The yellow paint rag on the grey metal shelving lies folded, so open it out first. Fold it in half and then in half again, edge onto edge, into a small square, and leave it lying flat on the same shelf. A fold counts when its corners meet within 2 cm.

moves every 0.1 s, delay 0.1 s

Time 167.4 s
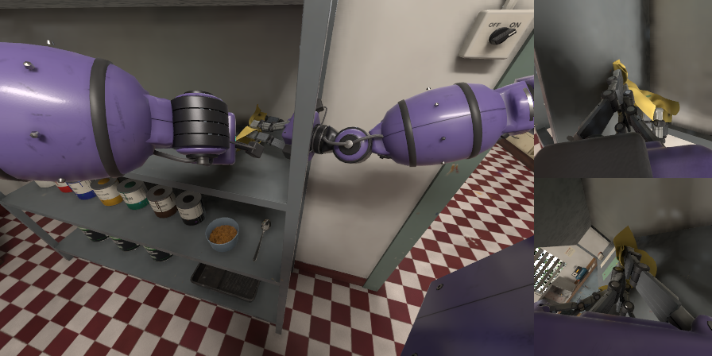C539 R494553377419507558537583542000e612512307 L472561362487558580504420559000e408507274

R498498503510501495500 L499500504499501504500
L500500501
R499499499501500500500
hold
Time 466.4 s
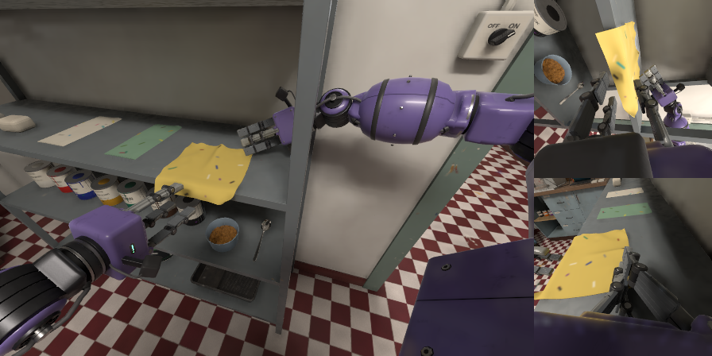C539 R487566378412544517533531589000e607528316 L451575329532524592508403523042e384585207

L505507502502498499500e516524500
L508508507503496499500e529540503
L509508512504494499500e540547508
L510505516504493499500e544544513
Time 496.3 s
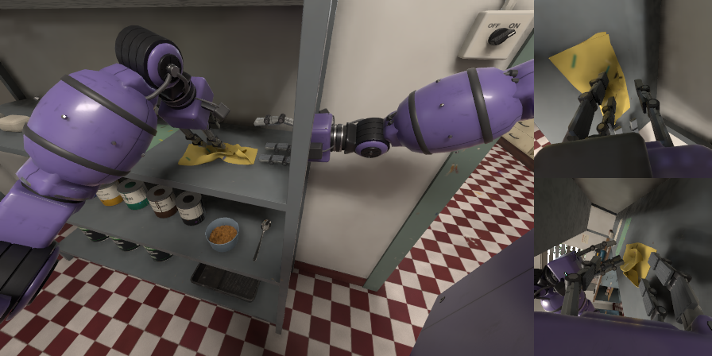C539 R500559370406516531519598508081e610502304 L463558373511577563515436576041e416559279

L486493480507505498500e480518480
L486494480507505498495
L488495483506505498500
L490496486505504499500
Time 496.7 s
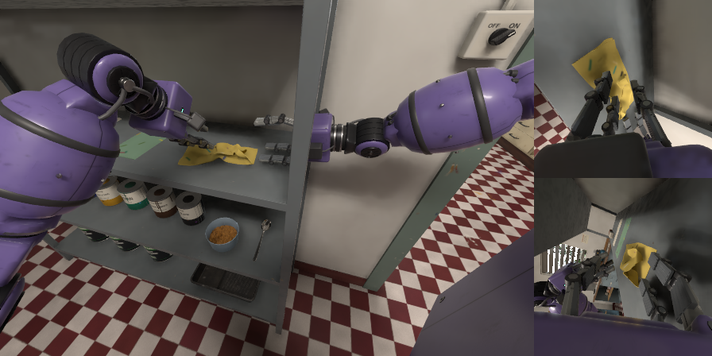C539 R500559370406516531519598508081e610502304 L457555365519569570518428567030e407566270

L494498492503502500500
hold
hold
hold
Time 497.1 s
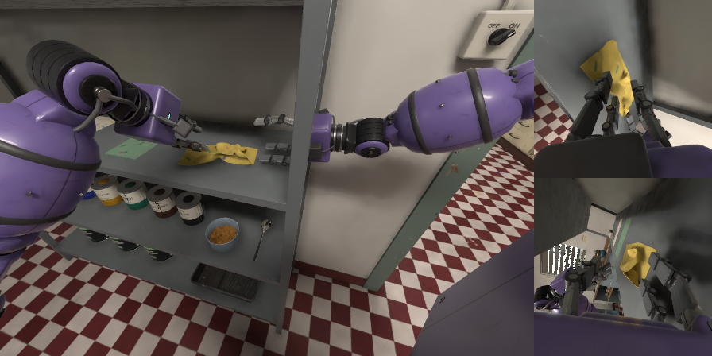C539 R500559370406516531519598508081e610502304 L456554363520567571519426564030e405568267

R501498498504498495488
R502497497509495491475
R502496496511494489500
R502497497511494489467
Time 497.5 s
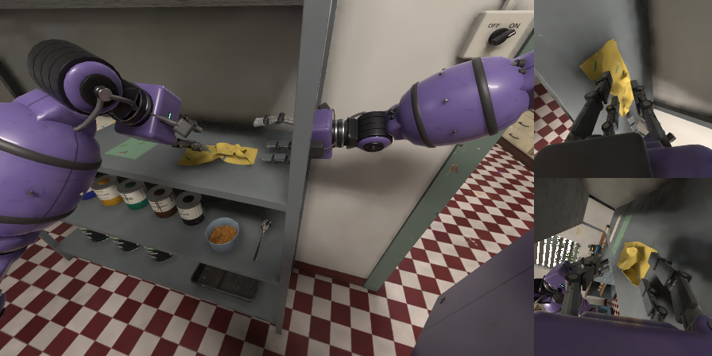C539 R501558369407523528529594520079e607496302 L456554363520567571519426565030e405568268

R501498498512494490500
R500499500513493492475
R500500501514492493500
R500500502514492494492
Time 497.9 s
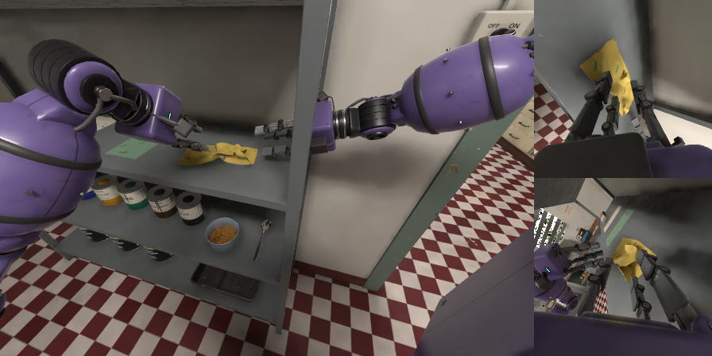C539 R501558368408530523538583541040e605492302 L456554363520567571519426565030e405568268

R500500502514492494500
R499500501514492494490 L501500500500501500496
R500500501514492494500 L506501503501505503500
R500500501514492494491 L513502505502510506492
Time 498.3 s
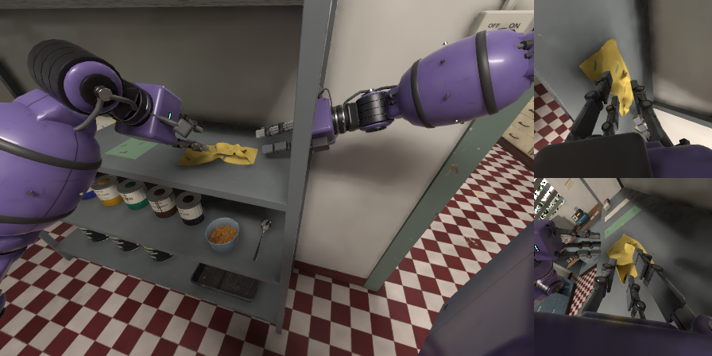C539 R501558369408534519538568563024e605493303 L457554363521567571522426564028e405567268

R500501502514492493500 L516503506503512507500
R499500502514492494492e494494501 L516503506503512507500
R499499501514492494500 L516505506502510506500
R499500501514493494491 L517506506502508504500
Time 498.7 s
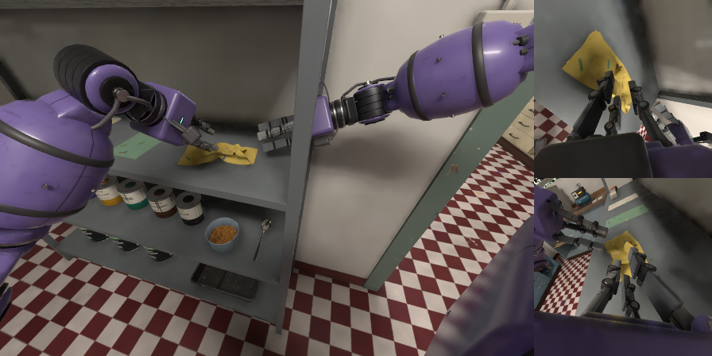C539 R501558370409539515535549580008e602491303 L464556366526567569540427555022e407566270

R499500502513493494500 L518509505501505502500
R496500503512494494500 L517512504500502501497
R488500507508496496500 L515515504e511510503
R479500510503499499500 L512516504
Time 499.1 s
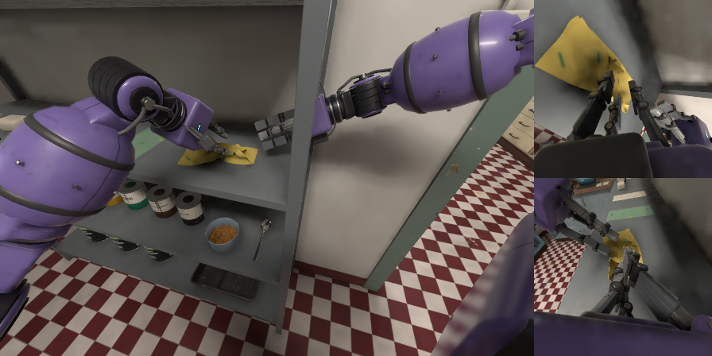C539 R498558371411544515530531590000e600491305 L471561368528567568545428553022e411568272

R474501512501501500500 L507516505
R473501512500502500500 L503515504
R475503511500502500500 L501512502
R479507509500502500500 L500508500
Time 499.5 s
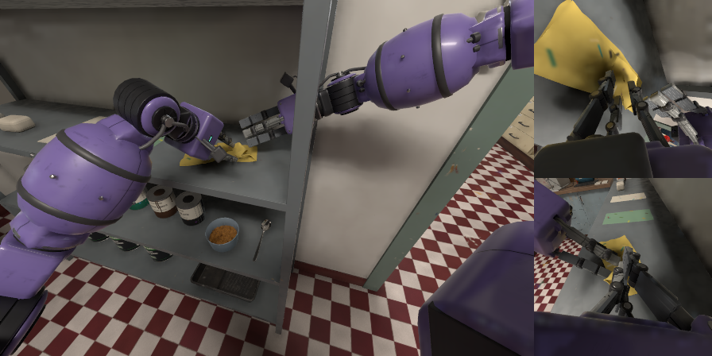C539 R487558377412544516532531590000e592492312 L474567370528567568544428553019e413571272

R487513506 L500505500
R494516503 L500505500
R498512501 L501504501
R500507500
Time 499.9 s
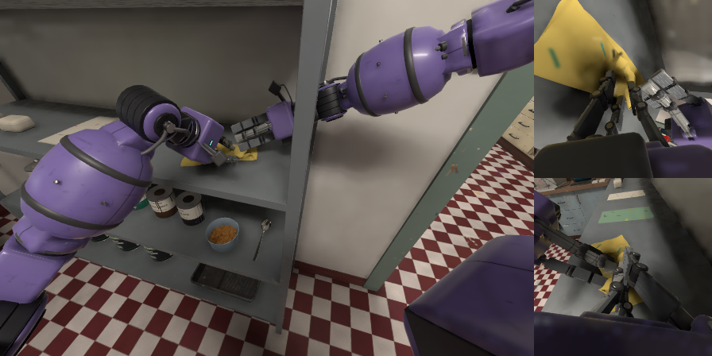C539 R483564378412544517533531589000e588495315 L474569370528567569544428553018e413572271

R500505500 L500502500
R500503500
hold
hold
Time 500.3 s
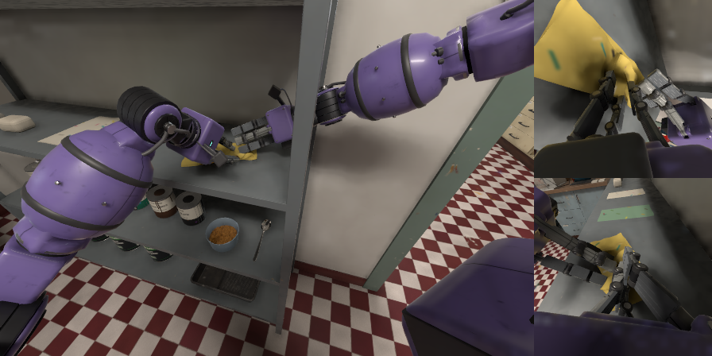C539 R483565378412544517533531589000e588496316 L474569370528567569544428553018e413572271

hold
R500501501
hold
hold
hold
hold
hold
hold
hold
R500500500
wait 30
L496492496
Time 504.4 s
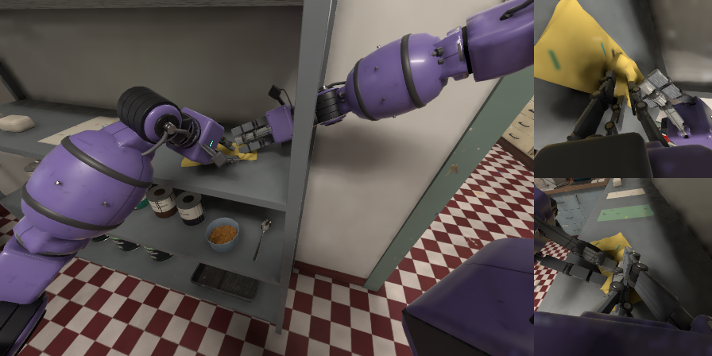C539 R483565378412544517533531589000e588496316 L474569370528567569544428553018e413572271

L491483492
L484479492
L479481494
L476484497e489493495
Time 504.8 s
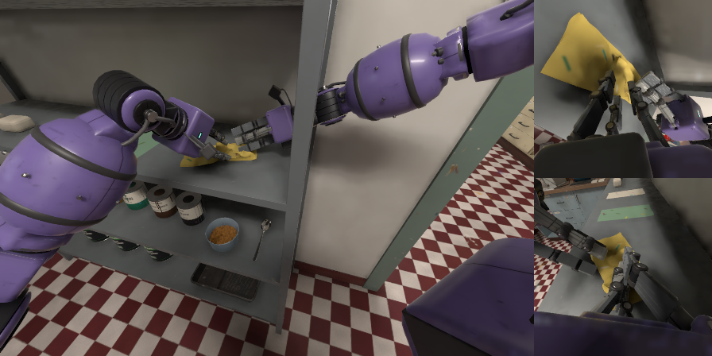C539 R483565378412544517533531589000e588496316 L467561366528567569544428553019e408568270

L474486499500499499503e490494495
L473492503499497499500e492494496
L473498508497496499506
L473501511497496498500
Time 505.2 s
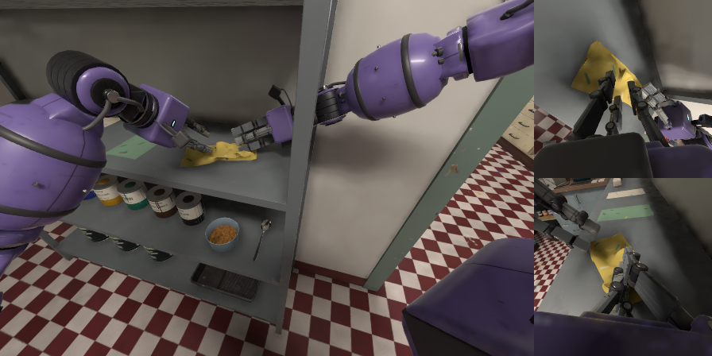C539 R483565378412544517533531589000e588496316 L456557368526568568542428556019e404566268

L474504511497496498500
L481511508498496499500
L490518505
L496521503
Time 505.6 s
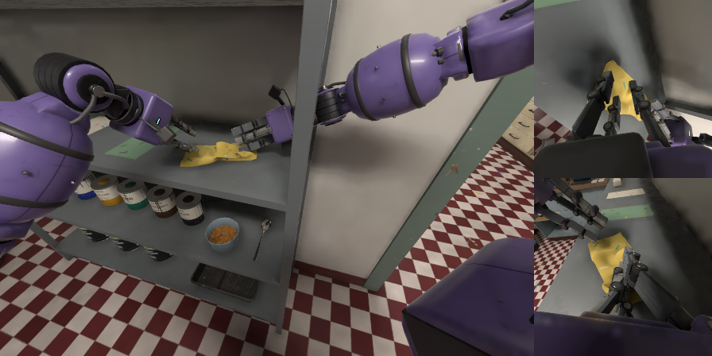C539 R483565378412544517533531589000e588496316 L447562371525570567537429560025e403566266

L498518502
L499512501
L500508500
L500506499
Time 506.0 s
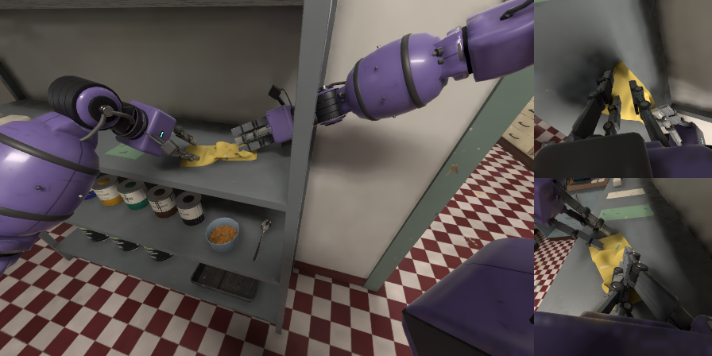C539 R483565378412544517533531589000e588496316 L447567372525570567537429560024e403569265

R500500500 L501506500
R501494500
R504488500
R509485500 L500501500
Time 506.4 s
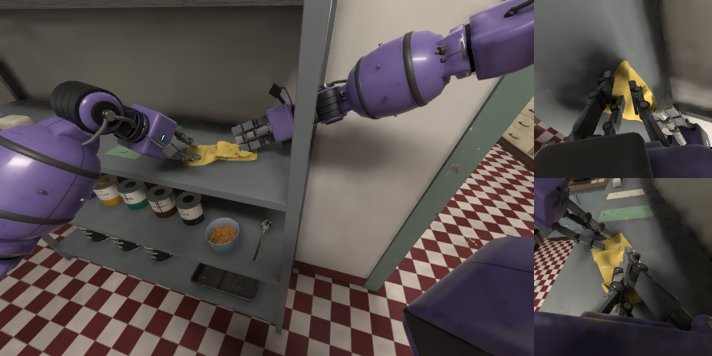C539 R484563378412544517533531589000e589494315 L447569372525570567537429560023e403569264

R513487501
R516489501
R518490501
R517491501e509496491
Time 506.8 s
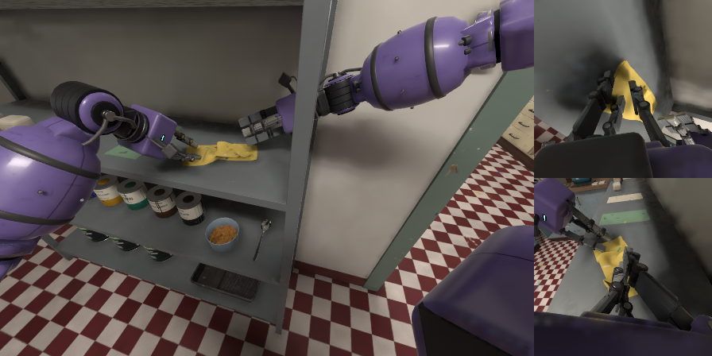C539 R491557378412544518533531589000e594493311 L447569372525570567537429560023e403570264

R515493501e506496493
R508496501
hold
R500500501
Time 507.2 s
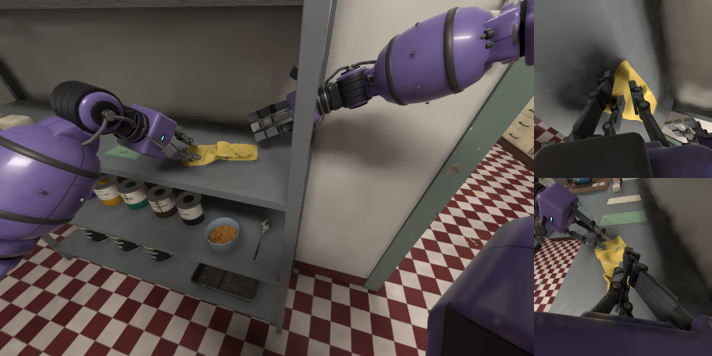C539 R495555379412544517533531589000e596491309 L447569372525570567537429560023e403569264

hold
hold
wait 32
R494503502
R487505504
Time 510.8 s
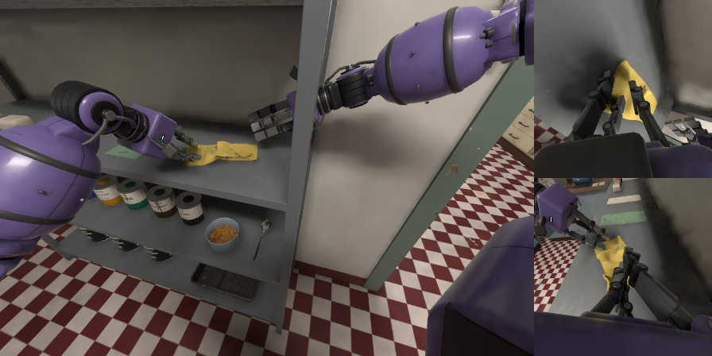C539 R493555379412544517533531589000e595491309 L447569372524570567537429560023e403569264

R485505505
R485505505
R485505504
R486506504
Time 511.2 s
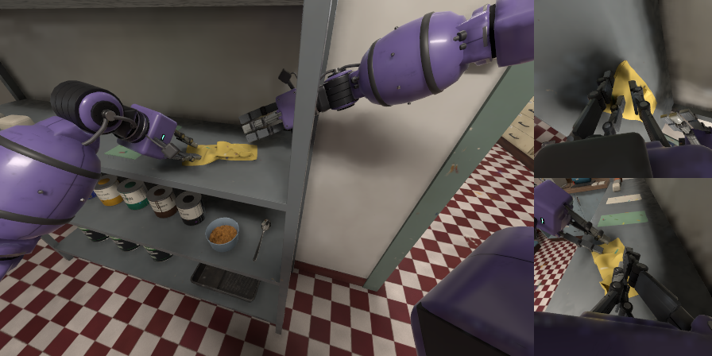C539 R487558381412544517533531589000e590492313 L447569372524570567537429560023e403569264

R488509503
R492512502
R496513501
R498511500
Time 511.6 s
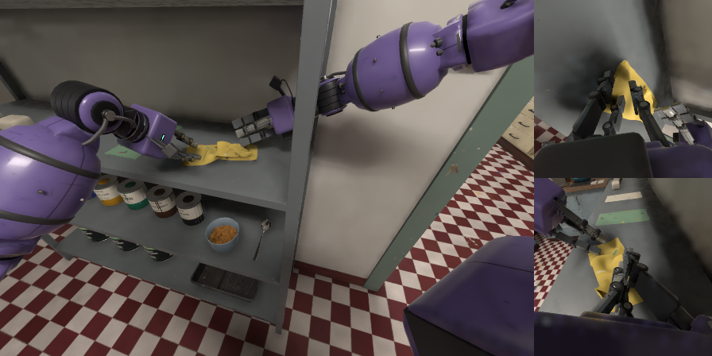C539 R483562382412544517533531589000e586494316 L447569372524570567537429560023e403569264

R500508500
R500505500
R500503500
R500503500
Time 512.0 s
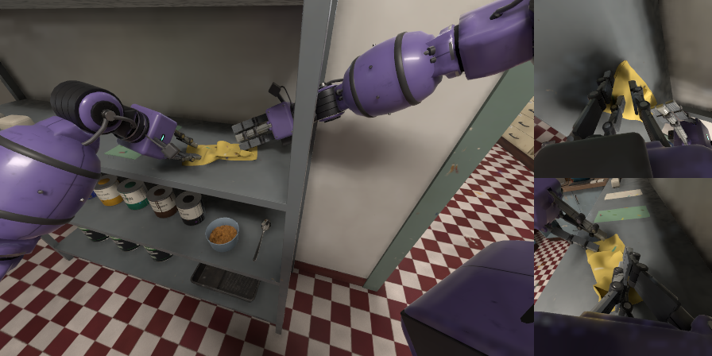C539 R483565382412544517533531589000e586496317 L447569372524570567537429560023e403569264

hold
hold
R501501501
R503501502
R505501502
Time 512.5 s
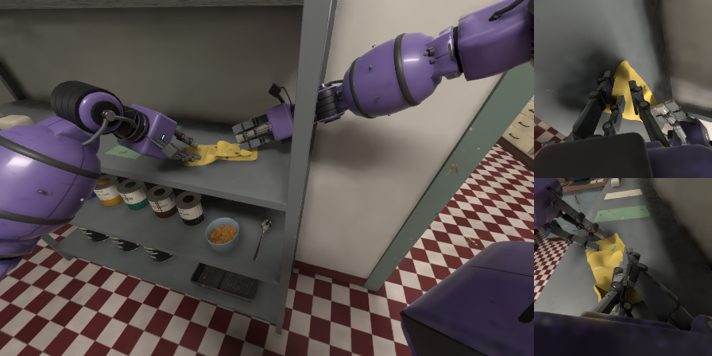C539 R483565382412544517533531589000e586496317 L447569372525570567537429560023e403569264

R506501503
R506501503
R506501503
R506501503
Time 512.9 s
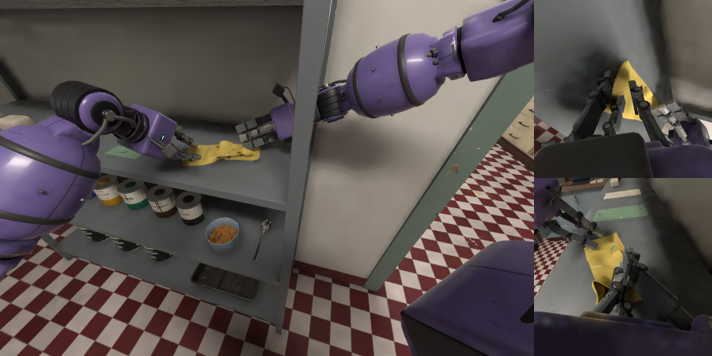C539 R486565383412544517533531589000e588496317 L447569372525570567537429560023e403569264

R506501504
R505501503
R504501502
hold
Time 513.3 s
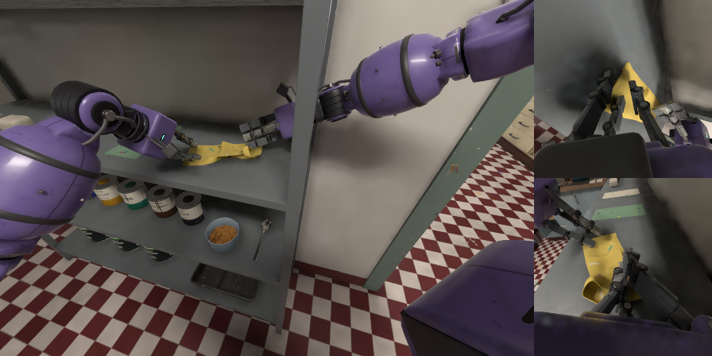C539 R488565384412544517533531589000e588497316 L447569372524570567537429560023e403569264

hold
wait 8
R500500501
hold
hold
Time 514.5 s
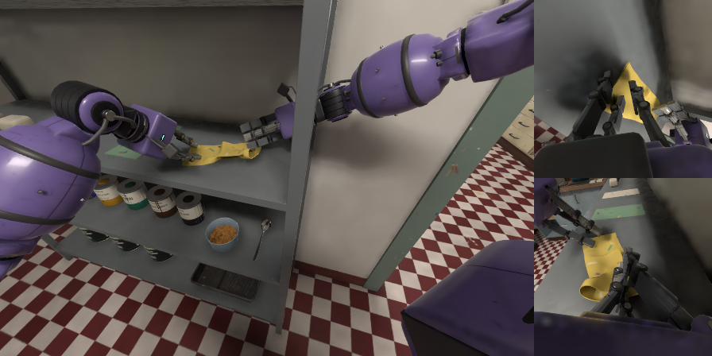C539 R488565384412544517533531589000e588496316 L447569372524570567537429560023e403569264

hold
hold
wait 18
R500500500
R500499500
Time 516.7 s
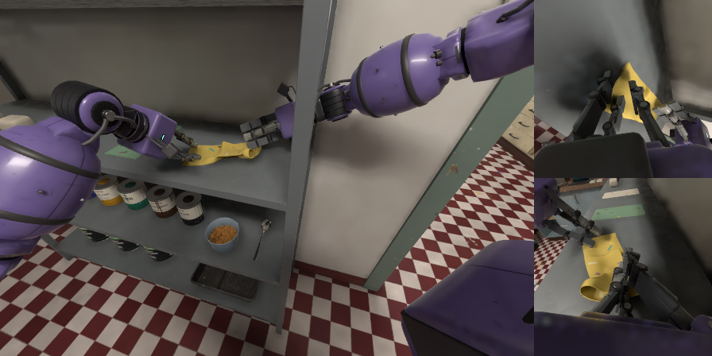C539 R488565384412544517533531589000e588496316 L447569372524570567537429560023e403569264

R500498501
R500498502
R500499503
R501500504
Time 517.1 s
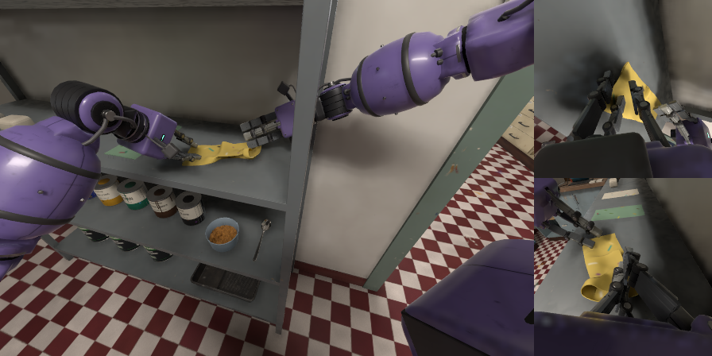C539 R488565385412544517533531589000e588496316 L447569372524570567537429560023e403569264

R501500506
R501500507
R501500506
R501500506
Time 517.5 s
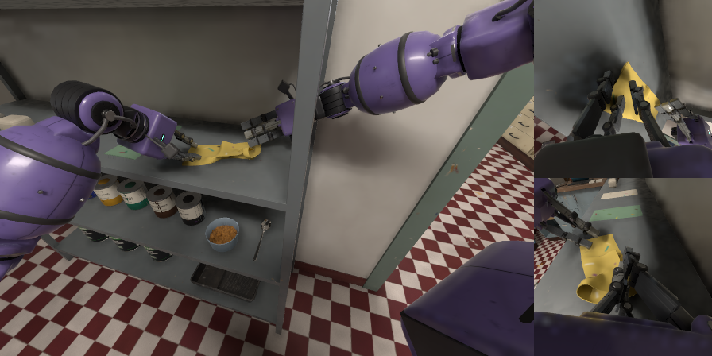C539 R489565387412544517533531589000e586496317 L447569372524570567537429560023e403569264

R501500507
R501500507
R501500506
R501500505
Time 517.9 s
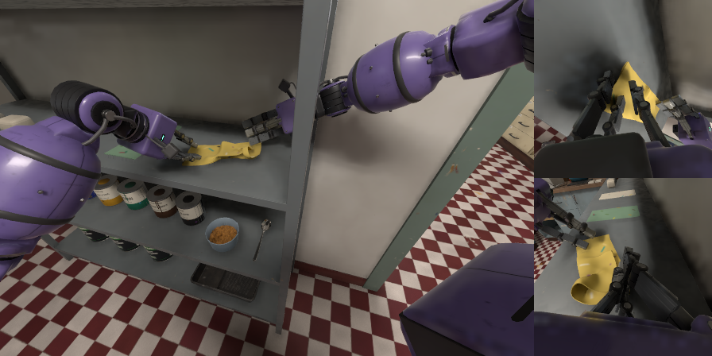C539 R489564390412544517533531589000e585497318 L447569372524570567537429560023e403569264

R501501505
hold
R500500502
hold
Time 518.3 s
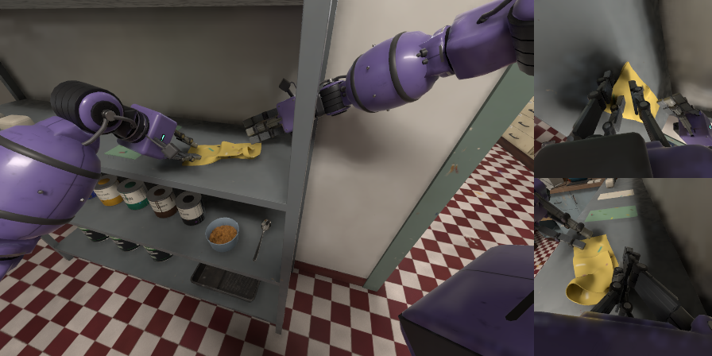C539 R490565392412544517533531589000e584497319 L447569372524570567537429560023e403569264

hold
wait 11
R501501498
R502502496
R502502496
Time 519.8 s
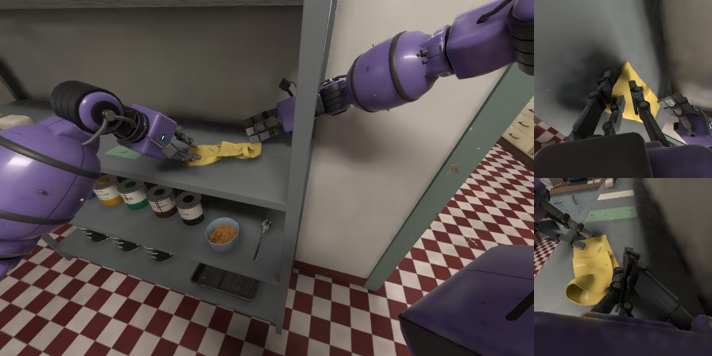C539 R490565391412544517533531589000e585497318 L447569372525570567537429560023e403569264

R502502497
R502503499
R501503500 L500500500
L501494497e501501501
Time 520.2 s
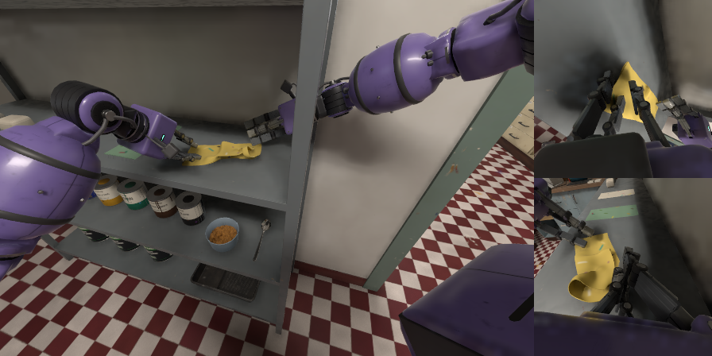C539 R491566390412544517533531589000e586497318 L447569372524570567537429560023e403569264

Re498498500 L504487493501500500503
L511485489503499500500
L517488487506498500506
L522492486508498500500
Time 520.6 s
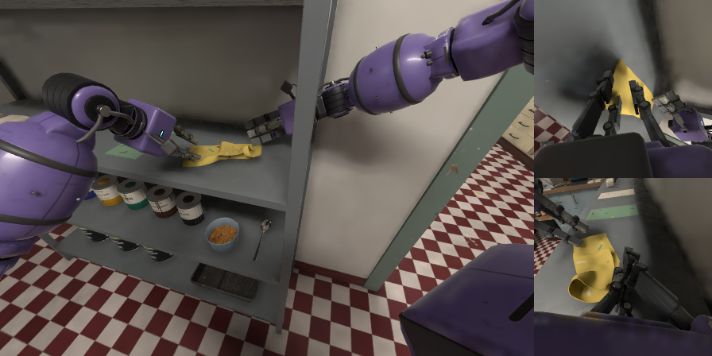C539 R491566390412544517533531589000e585497318 L450564368524567570537427558031e403571263

L524493487508498501503
L526494488508498501500
L526495489509498501504
L526499494510497501500e513517501
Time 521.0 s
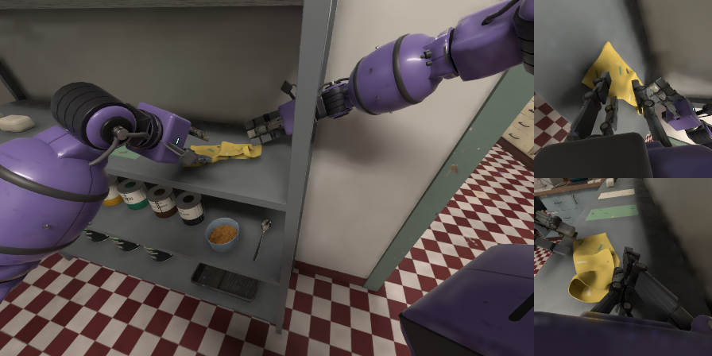C539 R491566390412544517533531589000e585497318 L461561362520558579536421549037e404576262

L527501500510497502505e517518503
L529504503510497502500
L527504505510497502500
L519506507507498501500
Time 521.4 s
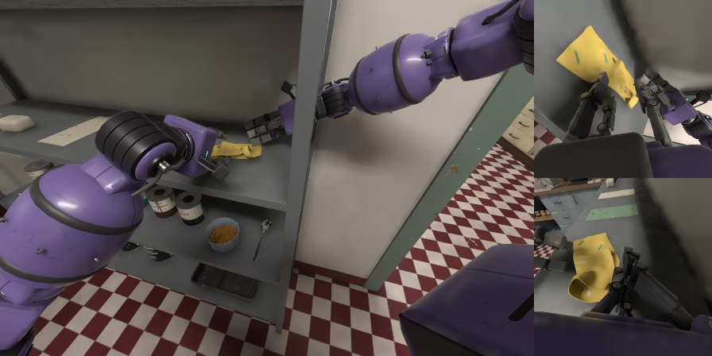C539 R491566390412544517533531589000e585497318 L473561362515546588536415538044e412583264

L510506509504499501500
L504504507
hold
hold
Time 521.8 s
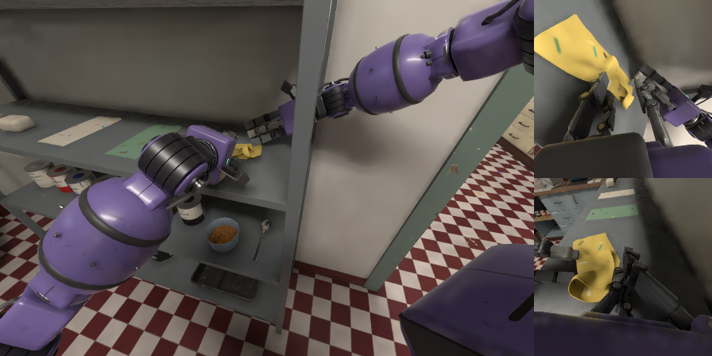C539 R491566390412544517533531589000e585497318 L477563365513541590537413534044e415584265

hold
L500501500
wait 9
L501500506
L502501512
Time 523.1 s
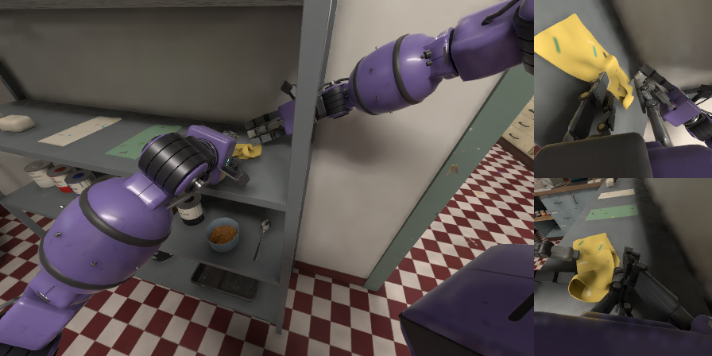C539 R491566390412544517533531589000e585497318 L477563365513541590537413534044e415584265

L503501515
L504500515
L503500515
L503500515
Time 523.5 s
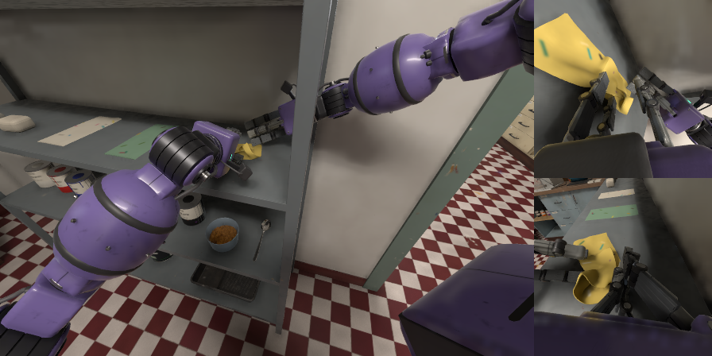C539 R491566390412544517533531589000e585497318 L479563372513541590537414534044e418582268

L503500513
L503501509
L501502505
L500504503
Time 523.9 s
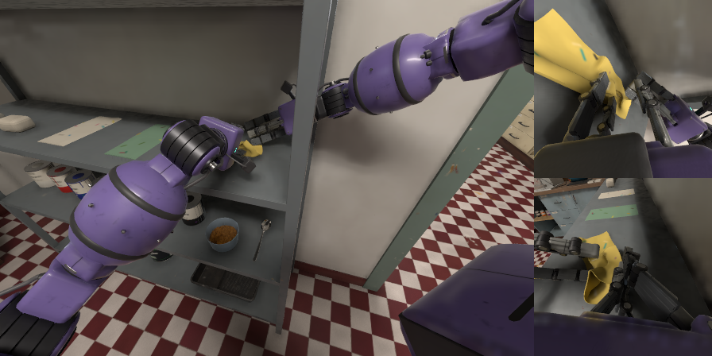C539 R491566390412544517533531589000e585497318 L480563377513541590537413534043e419581270

L500505501
L500504500
hold
L500502501
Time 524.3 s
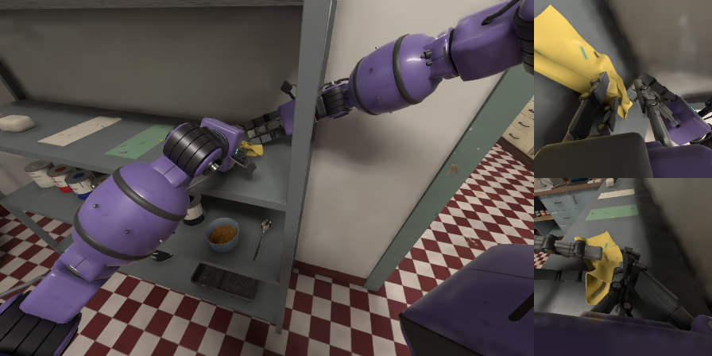C539 R491566390412544517533531589000e585497318 L480565377513541590536413534042e420581270

hold
hold
hold
hold
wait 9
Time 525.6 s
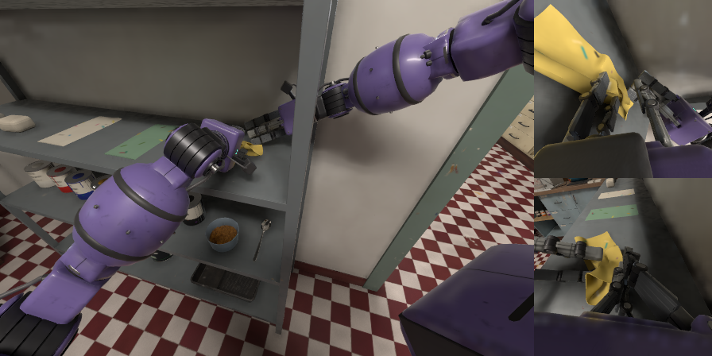C539 R491566390412544517533531589000e585497318 L480565377513541590536413534042e420582270

hold
L500501500
L499501499
L499501498
L499501496
L499501495
L498501495
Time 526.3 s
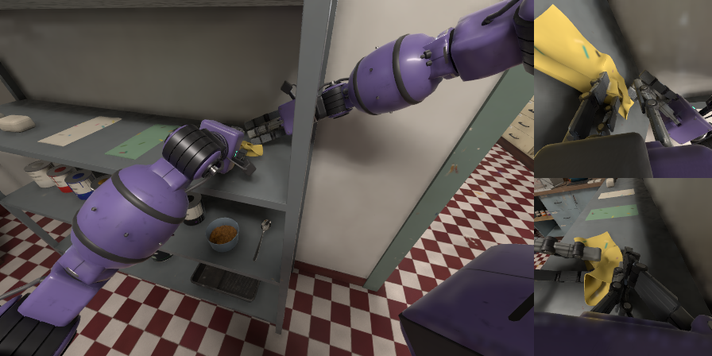C539 R491566390412544517533531589000e585497318 L480565375513541590536413534042e419582269

L499500495
L499500495
L499501495
L499501495
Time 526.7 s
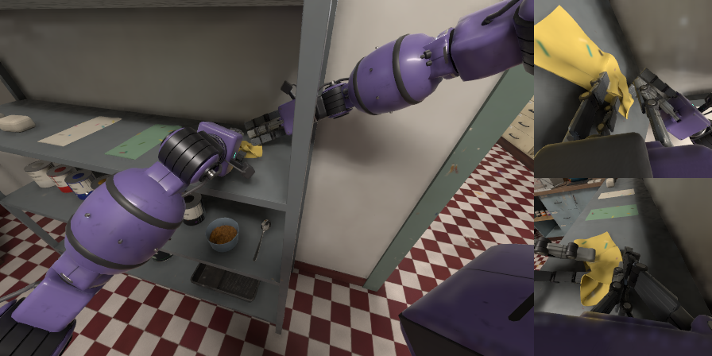C539 R491566390412544517533531589000e585497318 L479565373513541590536413534042e418583268

L499500495
L499500496
L499500497
L499500498
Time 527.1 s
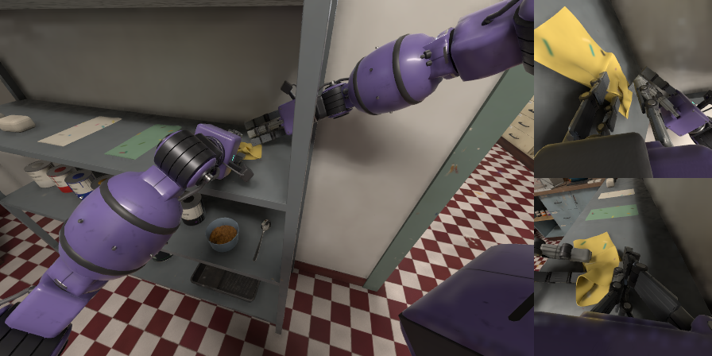C539 R491566390412544517533531589000e585497318 L479565371513541590536413534042e417583267

hold
L500501500
hold
hold
